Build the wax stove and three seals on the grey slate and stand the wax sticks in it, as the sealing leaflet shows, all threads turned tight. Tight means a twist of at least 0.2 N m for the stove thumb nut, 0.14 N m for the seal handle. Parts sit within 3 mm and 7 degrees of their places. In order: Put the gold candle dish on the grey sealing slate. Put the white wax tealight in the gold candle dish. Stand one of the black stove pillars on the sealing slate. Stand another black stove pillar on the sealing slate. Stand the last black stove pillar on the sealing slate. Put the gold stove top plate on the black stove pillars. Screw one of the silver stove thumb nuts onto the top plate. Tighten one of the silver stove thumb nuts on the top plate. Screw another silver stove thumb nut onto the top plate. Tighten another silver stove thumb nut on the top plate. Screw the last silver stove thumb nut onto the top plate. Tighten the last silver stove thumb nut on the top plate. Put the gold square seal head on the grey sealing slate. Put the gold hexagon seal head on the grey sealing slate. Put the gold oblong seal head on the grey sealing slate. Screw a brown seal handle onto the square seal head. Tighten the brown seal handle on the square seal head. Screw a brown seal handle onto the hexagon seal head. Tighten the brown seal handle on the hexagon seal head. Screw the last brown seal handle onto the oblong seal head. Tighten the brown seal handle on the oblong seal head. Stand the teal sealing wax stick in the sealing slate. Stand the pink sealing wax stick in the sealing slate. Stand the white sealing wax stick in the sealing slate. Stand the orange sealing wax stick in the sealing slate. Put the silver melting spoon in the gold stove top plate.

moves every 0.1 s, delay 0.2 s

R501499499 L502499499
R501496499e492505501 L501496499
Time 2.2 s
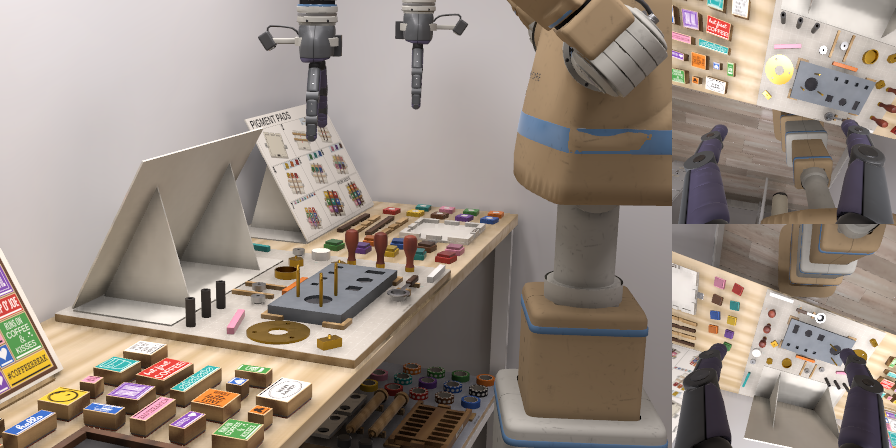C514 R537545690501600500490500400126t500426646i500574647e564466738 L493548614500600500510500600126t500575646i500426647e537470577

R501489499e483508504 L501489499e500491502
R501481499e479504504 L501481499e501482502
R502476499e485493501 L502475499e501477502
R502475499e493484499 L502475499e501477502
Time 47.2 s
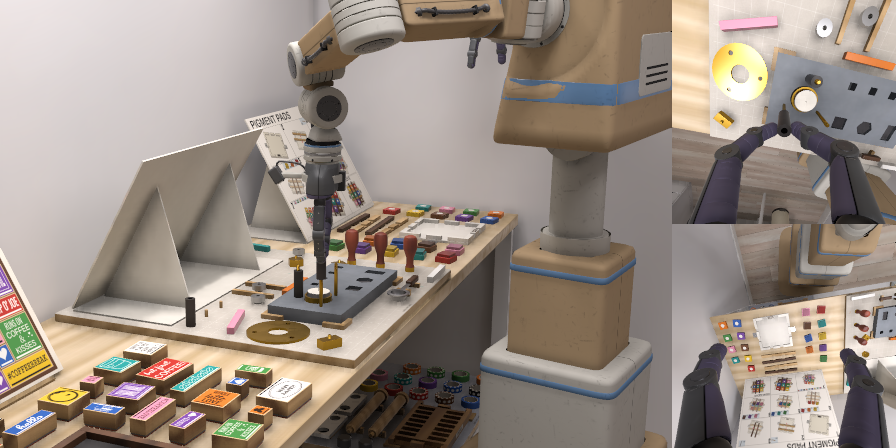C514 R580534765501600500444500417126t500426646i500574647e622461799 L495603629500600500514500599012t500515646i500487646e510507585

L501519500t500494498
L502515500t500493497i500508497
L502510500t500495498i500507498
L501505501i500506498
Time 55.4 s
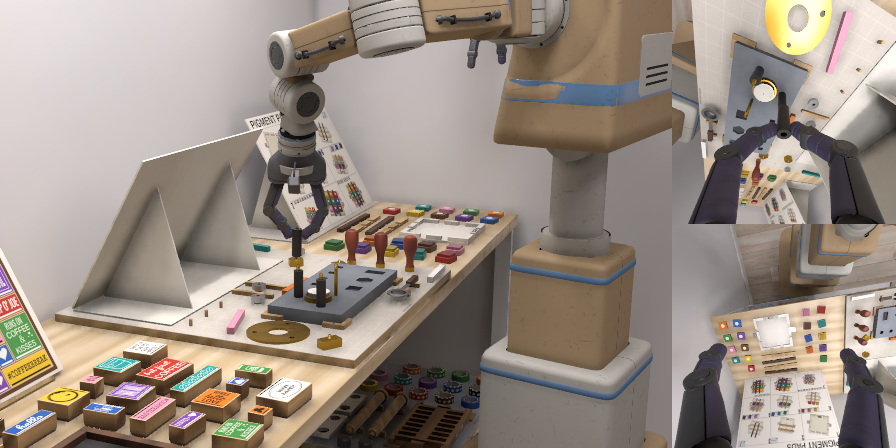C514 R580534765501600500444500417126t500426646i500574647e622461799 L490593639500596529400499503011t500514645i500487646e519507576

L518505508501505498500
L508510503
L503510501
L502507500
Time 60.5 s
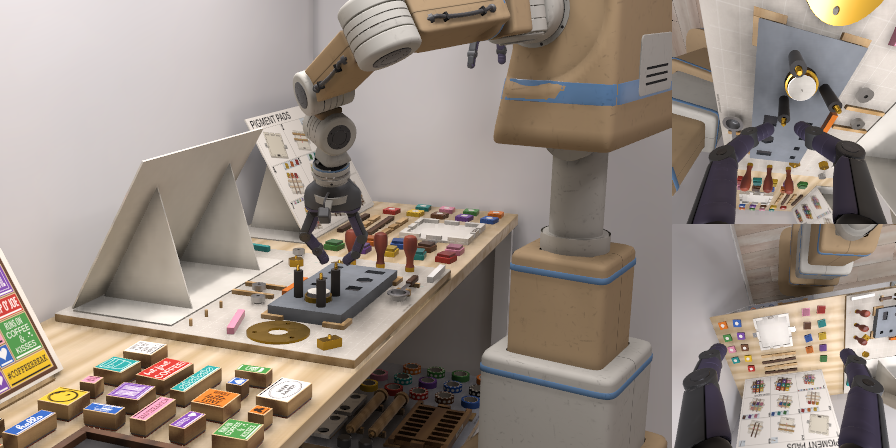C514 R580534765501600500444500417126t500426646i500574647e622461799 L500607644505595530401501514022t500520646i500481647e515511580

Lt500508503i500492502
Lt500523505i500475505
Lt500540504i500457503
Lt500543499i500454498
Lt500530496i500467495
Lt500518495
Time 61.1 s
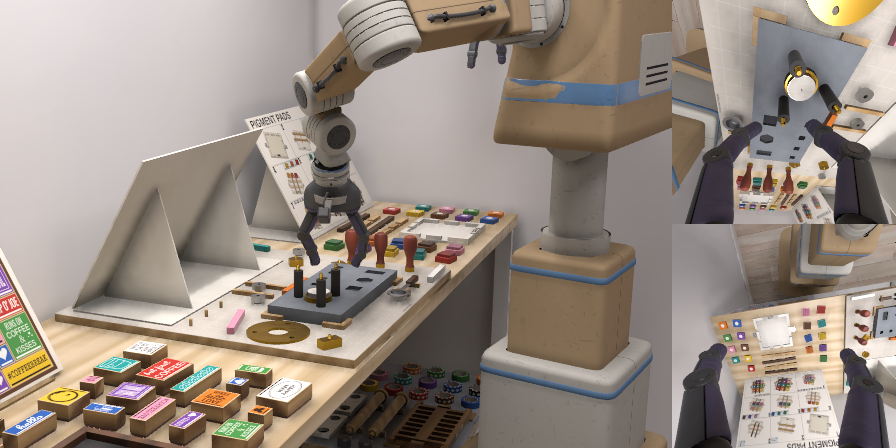C514 R580534765501600500444500417126t500426646i500574647e622461799 L500607644505595530401501514083t500550651i500450652e515511580

hold
Li500498499
hold
L502497500t500494500i500506500
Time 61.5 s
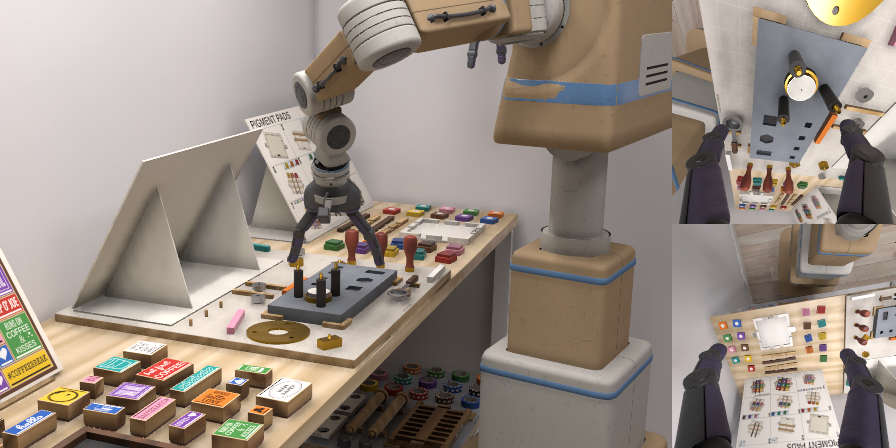C514 R580534765501600500444500417126t500426646i500574647e622461799 L500607644505595530401501514126t500575646i500426647e515511580

L501493500t500487500i500512500
L499490498499498500500t500488500i500511500
L493492489497492498500t500490500i500510500
L485496478494485497500t500493500i500511500
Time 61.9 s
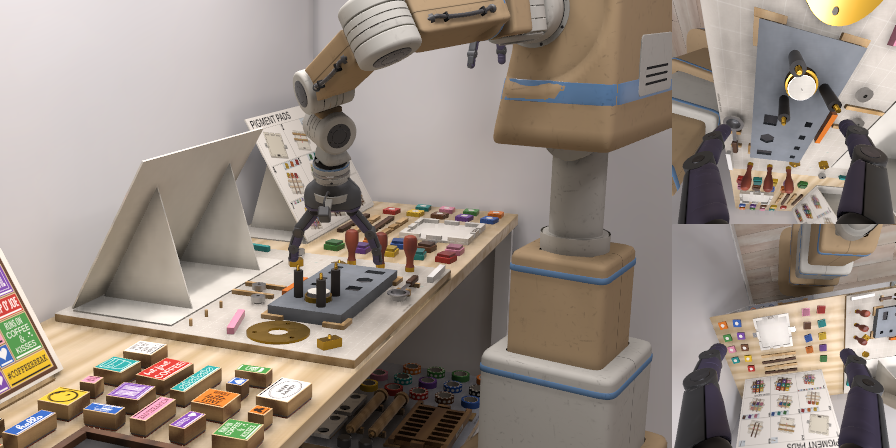C514 R580534765501600500444500417126t500426646i500574647e622461799 L500605644505595530401501513111t500564646i500437647e515510580

L475502466491478496500t500495500i500511500
L468508457489472495500t500495500i500511500
L465511452487468495500t500494500i500511499
L464513450487466497500t500493500i500511495
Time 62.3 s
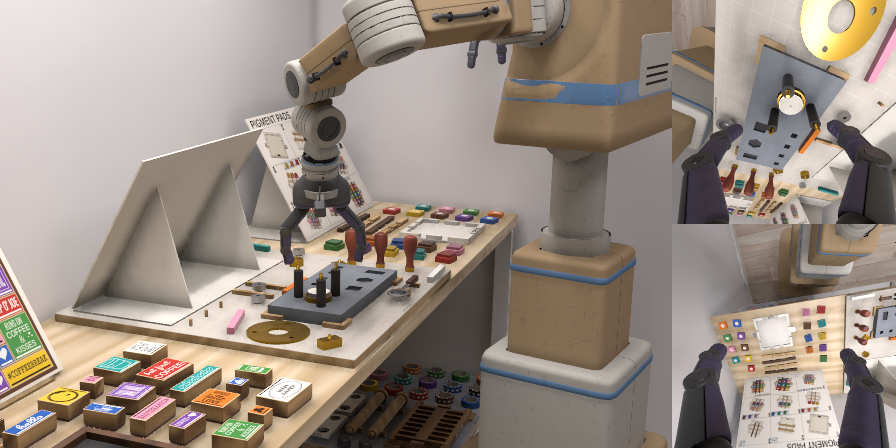C514 R580534765501600500444500417126t500426646i500574647e622461799 L490606631503598520402507484091t500556646i500449647e516510579

L467515454488468499500t500492500i500511490
L471518459489472500500t500492499i500513485
L478522469491479501500t500492496i500511488
L487524482494488501500t500492493i500503494
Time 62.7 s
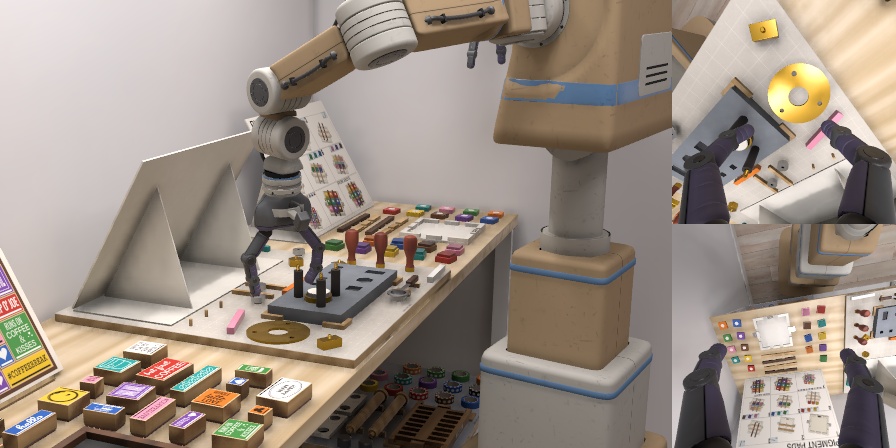C514 R580534765501600500444500417126t500426646i500574647e622461799 L476613611501600505419504441066t500547646i500464638e512512583

L495521492497494501500t500492490i500502498
L499517498t500488488i500501499
L501511500t500492498i500506498
L502507500t500502503i500501500
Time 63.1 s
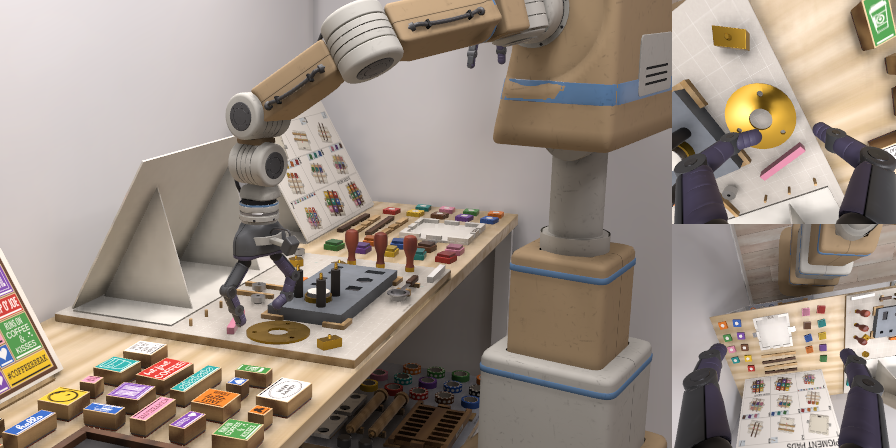C514 R580534765501600500444500417126t500426646i500574647e622461799 L472622606501600500427501432051t500537638i500469631e509517589

L502503500t500502499
Lt500499494e497498504
Lt500496493i500499500
Lt500496497
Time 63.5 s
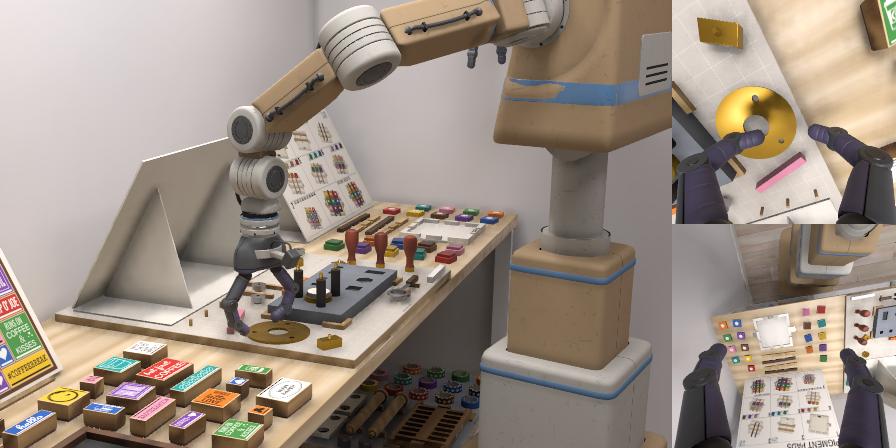C514 R580534765501600500444500417126t500426646i500574647e622461799 L472625606500600500427500432046t500534635i500472631e508517590

Lt500499501i500504499
Lt500499500i500500499
L502499500i500499500
L502504501
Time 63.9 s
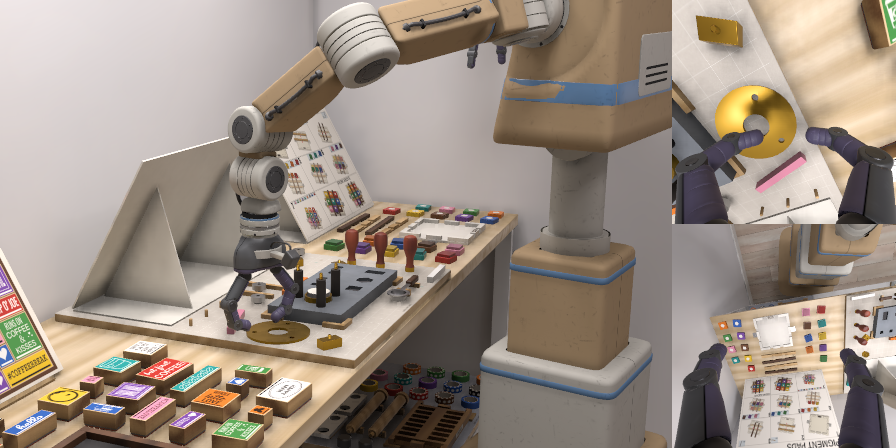C514 R580534765501600500444500417126t500426646i500574647e622461799 L472625606500600500427500432041t500531631i500473630e508517590

L502509501
L502511501
L501511501
L502508501
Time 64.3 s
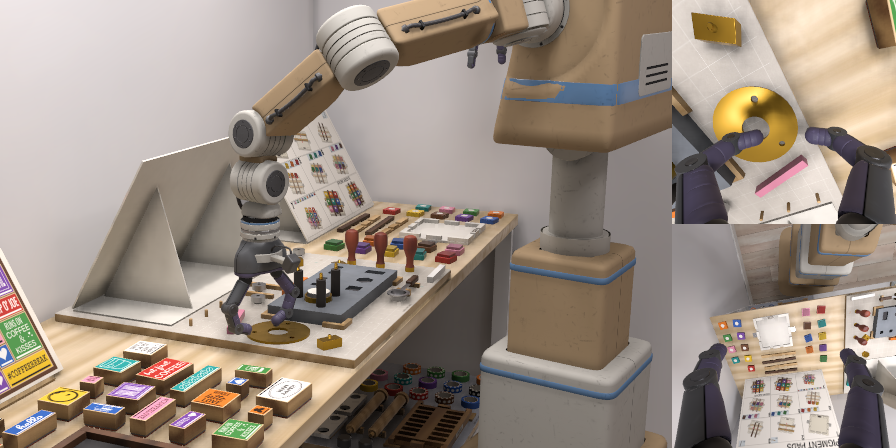C514 R580534765501600500444500417126t500426646i500574647e622461799 L472629606500600500427500432042t500530630i500471630e508519591

L502505500
L502504500i500500501
hold
Lt500499501
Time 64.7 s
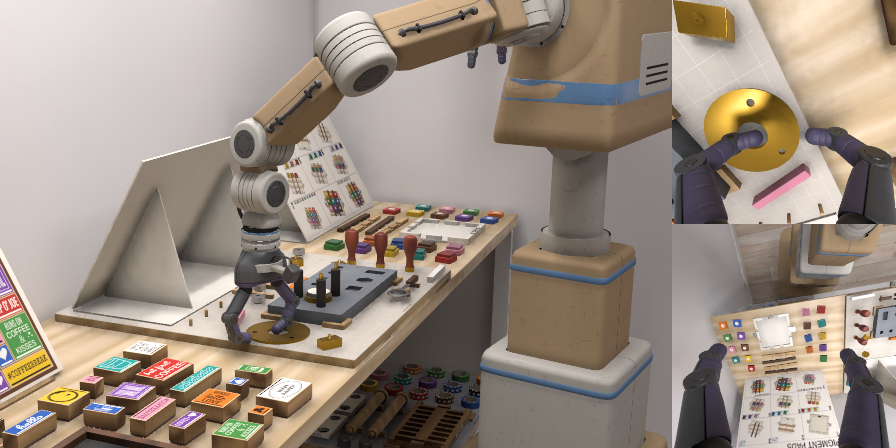C514 R580534765501600500444500417126t500426646i500574647e622461799 L472631606500600500427500432043t500530629i500471629e507520592

hold
Lt500494501i500504502
Lt500495501
hold
Lt500496501
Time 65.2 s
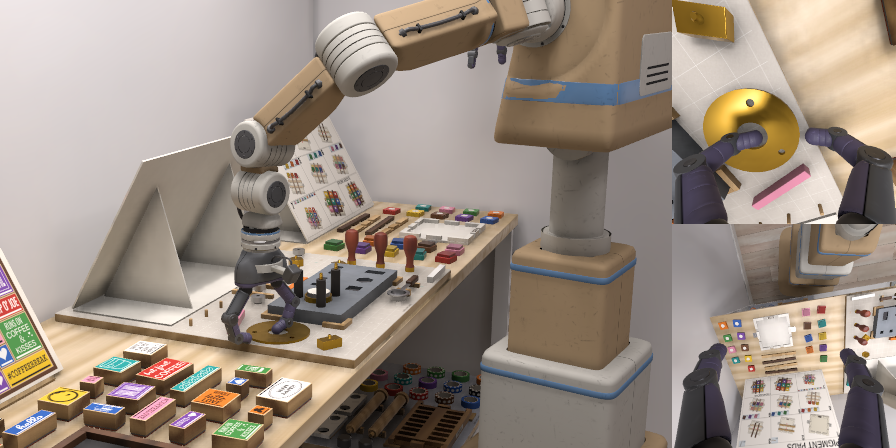C514 R580534766501600500444500417126t500426646i500574647e622461799 L472630606500600500427500432041t500528629i500471629e507520592

Li500504501
hold
Lt500498499i500505499
Lt500492497i500514495
Lt500487495i500522491
Lt500485495i500521491
L503500501
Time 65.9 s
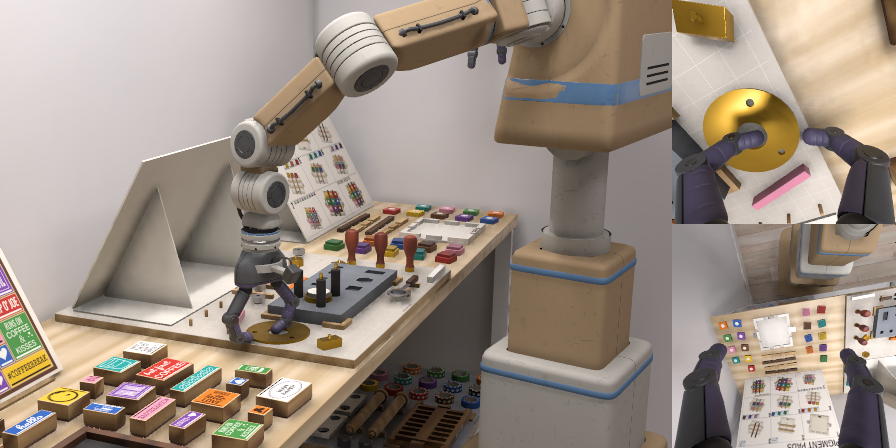C514 R580534765501600500444500417126t500426646i500574647e622461799 L472631606500600500427500432029t500524627i500478627e507521593

L503497501t500487496i500519492
L503494501i500520491
L503490501i500520490
L502484501t500484493i500523488
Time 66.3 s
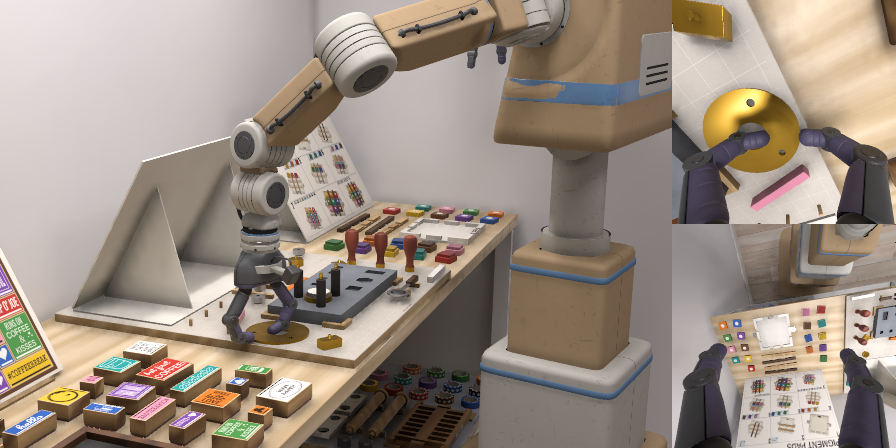C514 R580534765501600500444500417126t500426646i500574647e622461799 L472630606500600500427500432028t500523629i500478629e507520592

L502473502500501500500
L502463504500502500500i500524486
L505453511500505500500
L510451520500510500500i500526483
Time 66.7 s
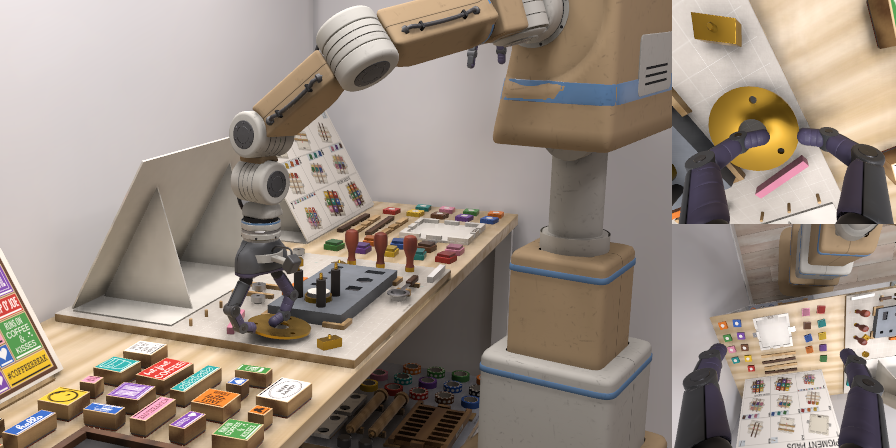C514 R580534765501600500444500417126t500426646i500574647e622461799 L472623607500600500426500433027t500521629i500477631e509515588

L516458534500517500500
L520470545500522499500
L522480550500525499500
L521490547500523499500
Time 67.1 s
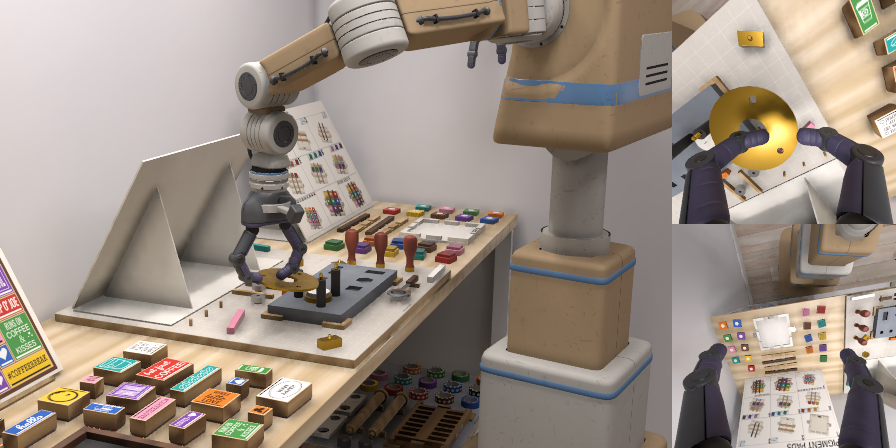C514 R580534765501600500444500417126t500426646i500574647e622461799 L478605619499600500413499450027t500521630i500477632e511510585

L518498538501519499500
L513503527501513499500e489500517
L508507514501507499500
L504510506500503500500
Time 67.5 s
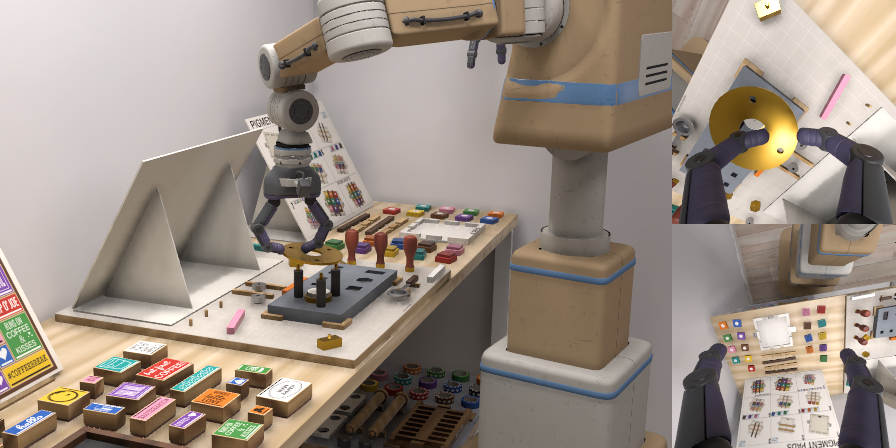C514 R580534765501600500444500417126t500426646i500574647e622461799 L484604635500600500403500475027t500521630i500477632e506510592

L503509501
L502506501
hold
L501499500
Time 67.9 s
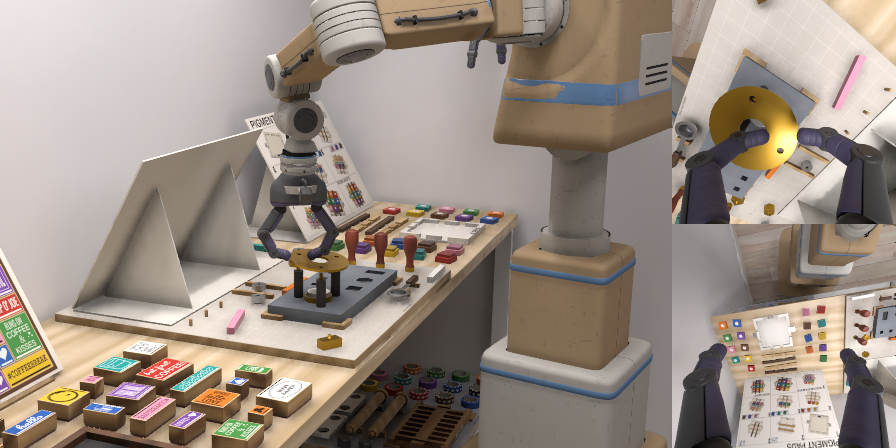C514 R580534765501600500444500417126t500426646i500574647e622461799 L485608636500600500402500478027t500521630i500477632e505511594

hold
hold
L501495501498500496500
L500492502496499493500
L500492502495499492500
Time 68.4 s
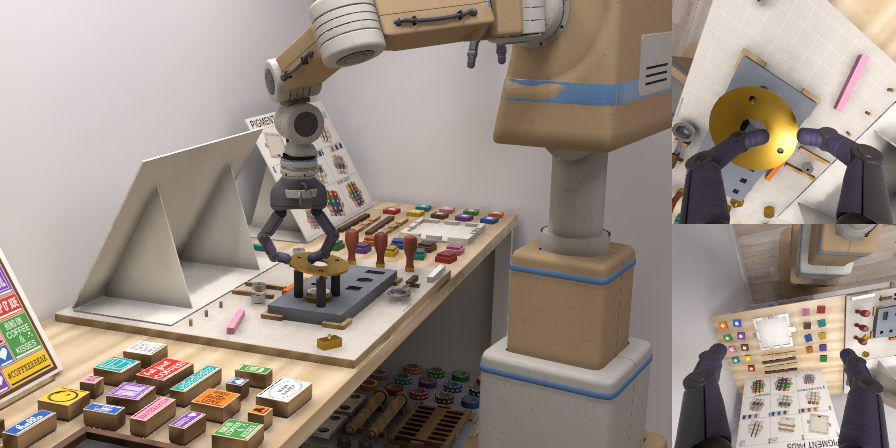C514 R580534765501600500444500417126t500426646i500574647e622461799 L485608636501600499402501478027t500521630i500477632e504511595

L500495502496499493500
L501499501497499495500
L502501500
L502501499
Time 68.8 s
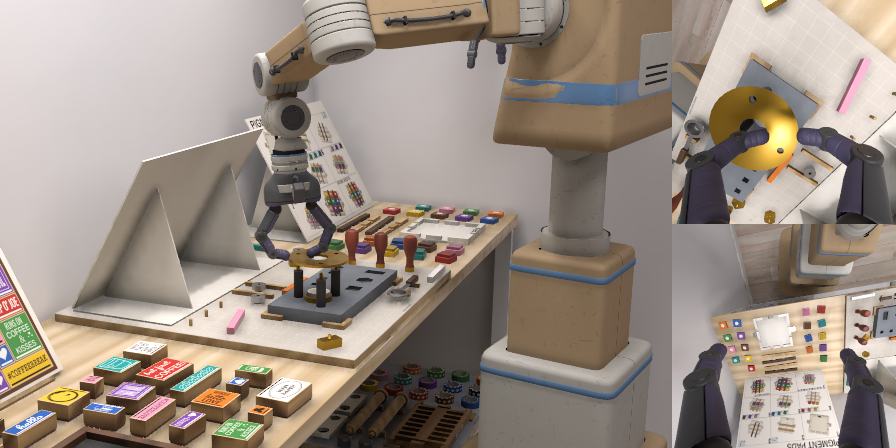C514 R580534765501600500444500417126t500426646i500574647e622461799 L485607637511599494403509476027t500521630i500477632e501511602

hold
hold
Lt500486494i500526482
hold
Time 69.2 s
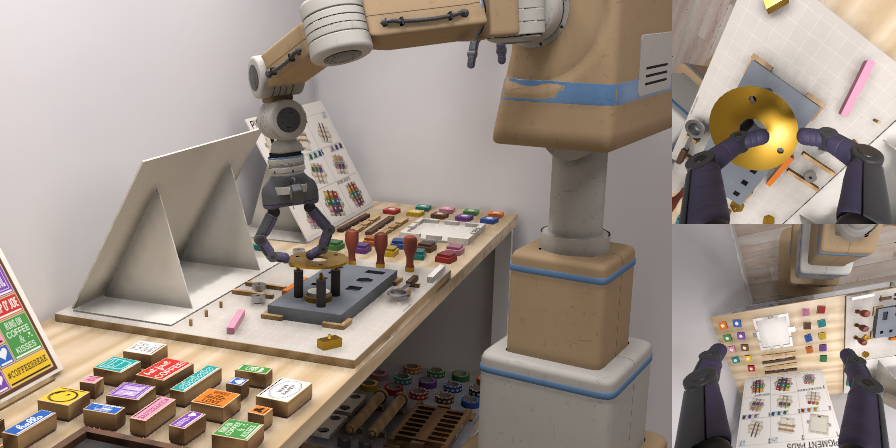C514 R580534765501600500444500417126t500426646i500574647e622461799 L485608637511599493403509476027t500521630i500477632e501511602

hold
L502498501500500501500
L503499501t500484491i500524483
L503500500
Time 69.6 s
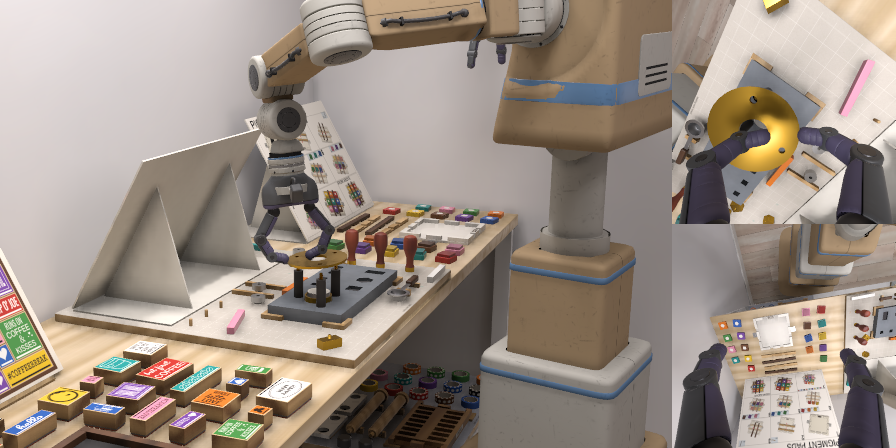C514 R580534765501600500444500417126t500426646i500574647e622461799 L485608637511599493403509476027t500523632i500479631e501511602

L501502500
L501503500
L501503500
L502503500
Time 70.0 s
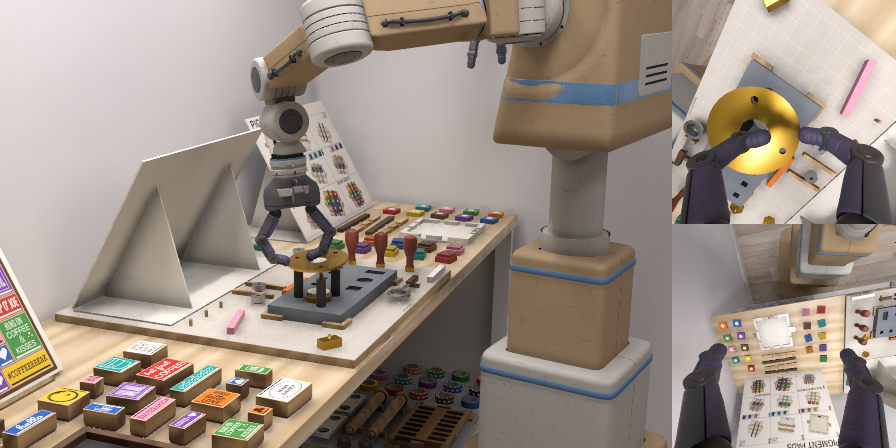C514 R580534765501600500444500417126t500426646i500574647e622461799 L485609637510599493403508476027t500523632i500479630e501512602

L502503501
L502504500
L501504500
L501502500
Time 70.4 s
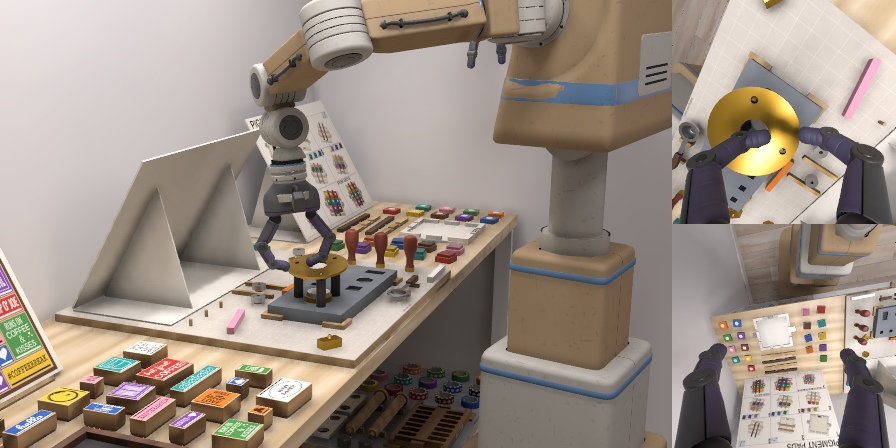C514 R580534765501600500444500417126t500426646i500574647e622461799 L485611637510599493403508476027t500523632i500479630e501513603

L500500500500500501500t500483490i500523486
hold
hold
L501494500
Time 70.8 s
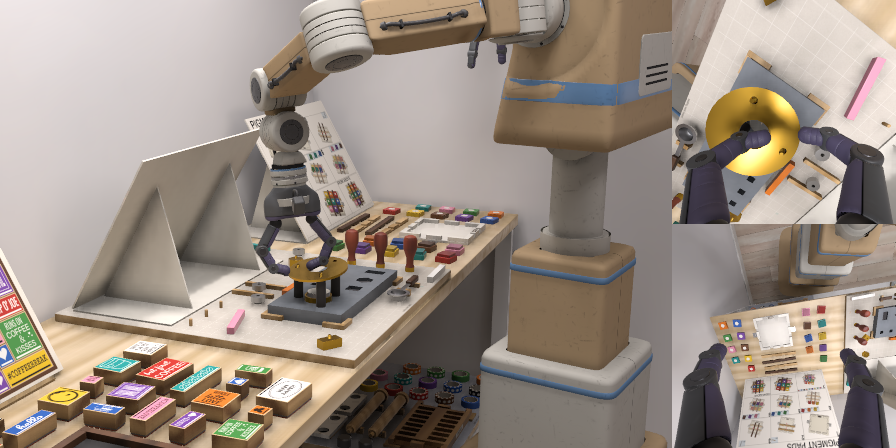C514 R580534765501600500444500417126t500426646i500574647e622461799 L485613637510599493403508477027t500523632i500479629e501514603

L501489500
L501485500
L501484500
L502487501
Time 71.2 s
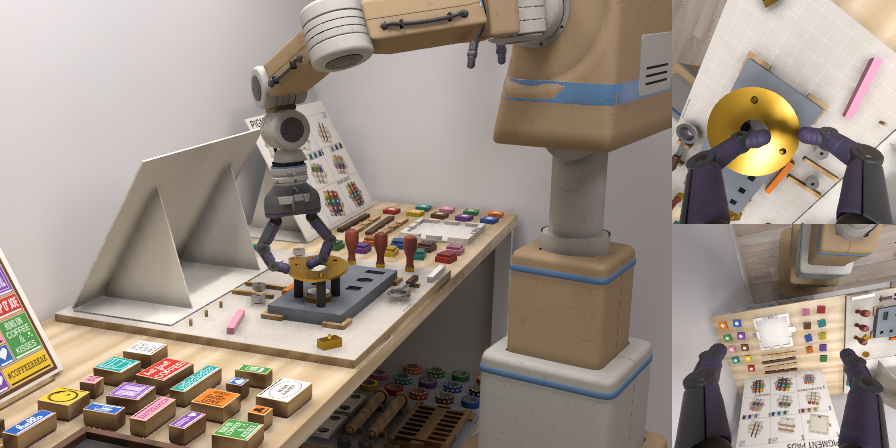C514 R580534765501600500444500417126t500426646i500574647e622461799 L485610637509599493403508476027t500522632i500479630e501512602

L502491502
L502496501
L501500500
L501501500
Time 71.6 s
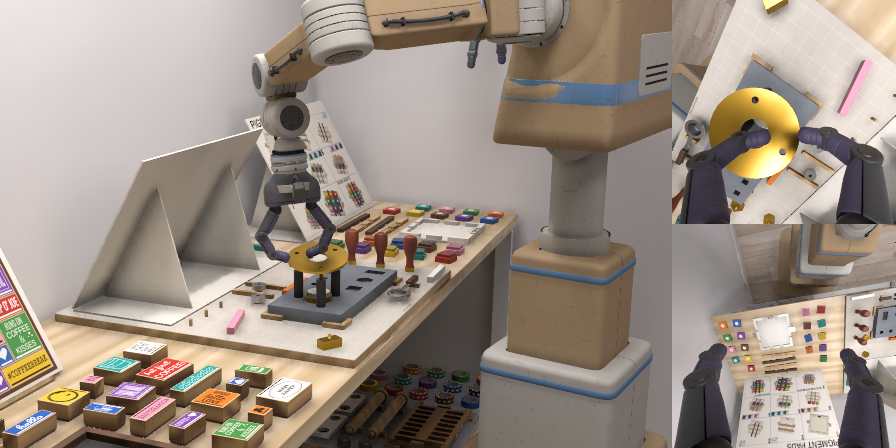C514 R580534765501600500444500417126t500426646i500574647e622461799 L485607637509599493403507476027t500522632i500479630e501511601

hold
hold
hold
L502496501493501500500e493495518
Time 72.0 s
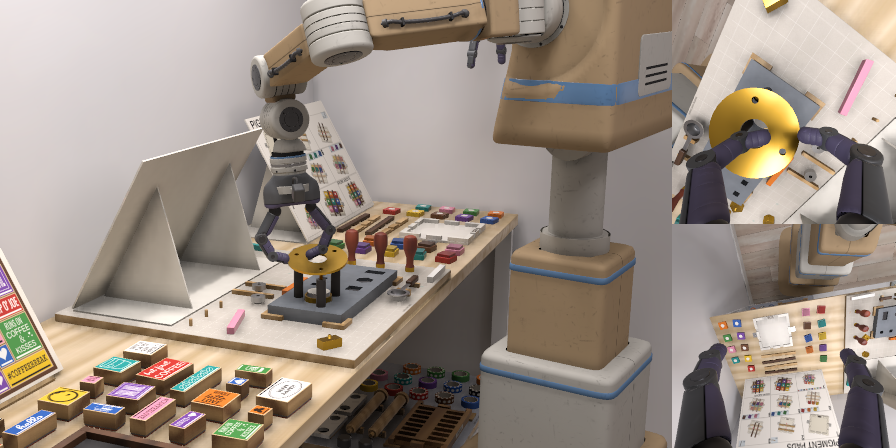C514 R580534765501600500444500417126t500426646i500574647e622461799 L485607637510599493403508476027t500522632i500479630e501512602

L503494501487502500500e487491534
L502492503484502501500e486492542
L502494502485502501500e490492540
L502498500489502501500e493495532
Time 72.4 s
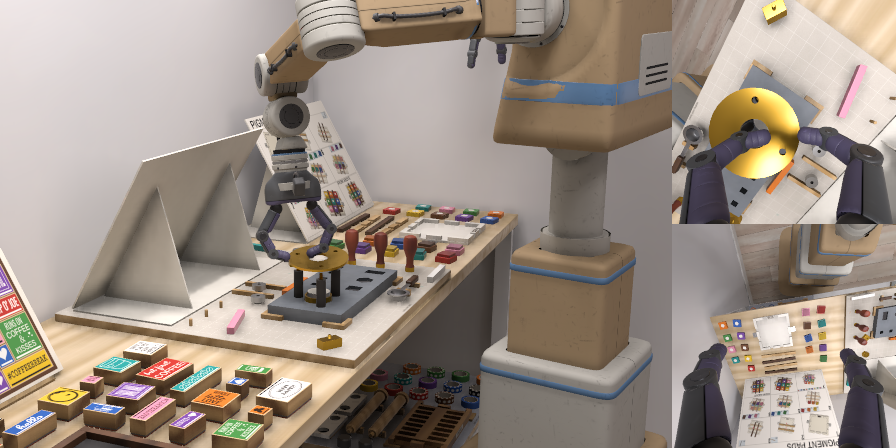C514 R580534766501600500444500417126t500426646i500574647e622461799 L485606637509597479403504477027t500522632i500479630e498509612

L502501499
L502501500
hold
hold
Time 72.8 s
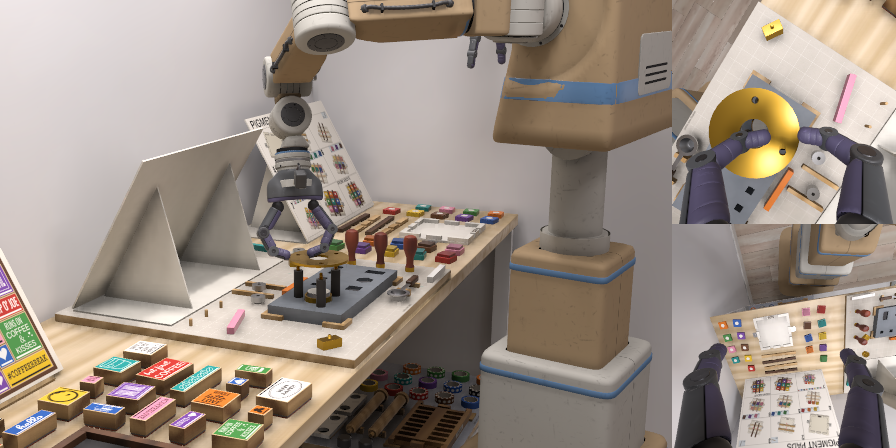C514 R580534765501600500444500417126t500426646i500574647e622461799 L485607637507595470402501479027t500522632i500479630e496508619

Lt500483489i500523486
hold
L502498500
hold
L501499500
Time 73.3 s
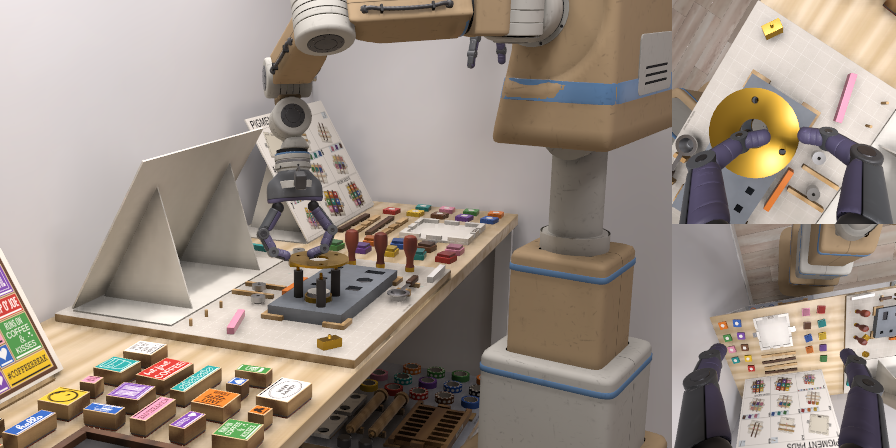C514 R580534765501600500444500417126t500426646i500574647e622461799 L485607637507595470402501479027t500522631i500478631e496508619

L501500500
L501502500
L502503500
L502503500
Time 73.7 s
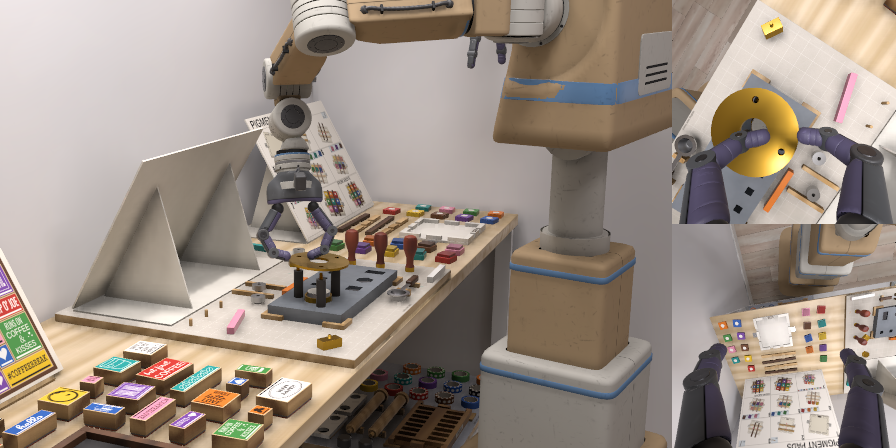C514 R580534765501600500444500417126t500426646i500574647e622461799 L485608637507595470402501479027t500521631i500478631e496509620

L501502500
L501502500
L502503500
L502504500
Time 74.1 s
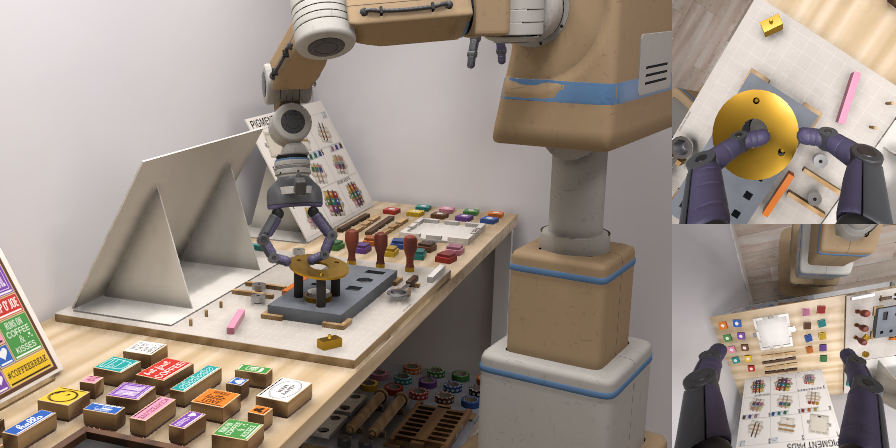C514 R580534765501600500444500417126t500426646i500574647e622461799 L485610637507595470402501479027t500521631i500478631e496510620

L501505500
hold
L502500500
hold
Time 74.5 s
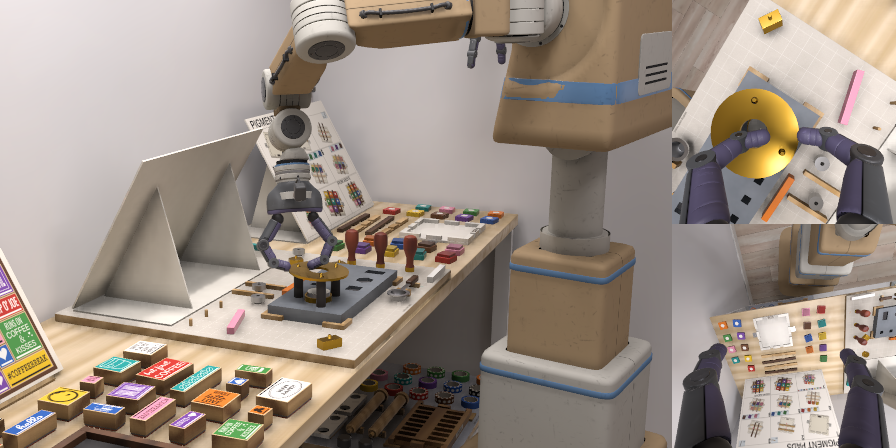C514 R580534765501600500444500417126t500426646i500574647e622461799 L485612637508595470402501479027t500522631i500478630e496511621

hold
L502499500500501500500t500491495i500513494
L502499500500502500500t500500501i500501500
Lt500502500i500498500
L501497500t500504500i500495500
